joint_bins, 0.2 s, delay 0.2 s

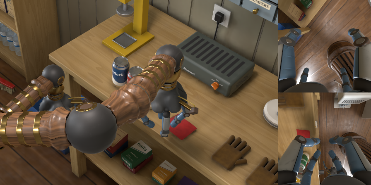R joints 67 110 -108 93 109 -72 -115, 677 -526 1042, 0 -1 -100, -71 70 -1, 50, tips 0 -35 179, 35 0 179, 0 35 179, -34 0 179. L joints -83 49 83 93 -49 -97 85, 580 -92 745, 0 0 -100, 0 -100 0, 195, tips 0 110 179, 110 0 179, 0 -110 179, -110 0 179. Torso joints 318. Camera -126 -1095 2199, 53 45 -72, 67 -74 4

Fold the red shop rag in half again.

133 128 131 133 126 126 129 65 128 128 128 128 128 128 128 128 128 128 128 128 128 128 128 128 128 128 128 255 128 128 128 128 128 128 128 128 128 128 128 128 128
